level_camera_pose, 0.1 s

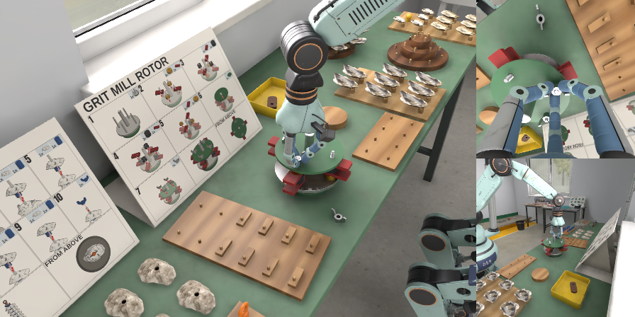R 94 593 695, 0 100 0, -100 0 4, 11, tips 0 -12 146, 13 6 145, -13 6 145. Base. Camera 1441, -4 65 76, 100 6 0
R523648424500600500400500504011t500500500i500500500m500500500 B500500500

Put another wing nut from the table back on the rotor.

R523648424500600500400500504000t500501500i499500500m501501500
